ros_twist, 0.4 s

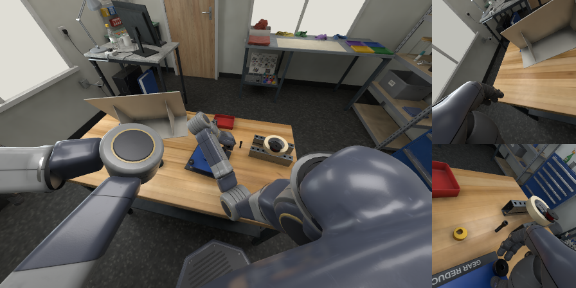R 477 -299 867, 0 0 -100, -17 -99 0, 33, tips 16 23 124, 24 70 125, 7 70 125, -10 41 66, -22 39 60. L 468 275 1120, 0 0 -100, -100 -1 0, 96, tips 15 12 123, 21 -106 124, 4 -106 125, -13 -107 122, -28 -104 102. Base. Head -30 50. Camera 101 -39 1438, 56 -32 -76, -50 -87 0

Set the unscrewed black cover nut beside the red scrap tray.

right_twist: {linear: {x: 0.000, y: 0.001, z: 0.001}, angular: {x: 0.01, y: 0.00, z: -0.18}}
right_gripper: {position: 0.032}
right_thumb: {thumb_x: 0.000, thumb_y: 0.000, thumb_z: 0.000}
right_index: {index_x: 0.000, index_y: 0.000, index_z: 0.000}
right_middle: {middle_x: 0.000, middle_y: 0.000, middle_z: 0.000}
right_ring: {ring_x: 0.000, ring_y: 0.000, ring_z: 0.000}
right_little: {little_x: 0.000, little_y: 0.000, little_z: 0.000}
left_twist: {linear: {x: 0.000, y: 0.000, z: 0.000}, angular: {x: 0.00, y: 0.00, z: 0.00}}
left_gripper: {position: 0.096}
left_thumb: {thumb_x: 0.000, thumb_y: 0.000, thumb_z: 0.000}
left_index: {index_x: 0.000, index_y: 0.000, index_z: 0.000}
left_middle: {middle_x: 0.000, middle_y: 0.000, middle_z: 0.000}
left_ring: {ring_x: 0.000, ring_y: 0.000, ring_z: 0.000}
left_little: {little_x: 0.000, little_y: 0.000, little_z: 0.000}
cmd_vel: {linear: {x: 0.000, y: 0.000}, angular: {z: 0.000}}
head: {pan: 0.00, tilt: 0.00}
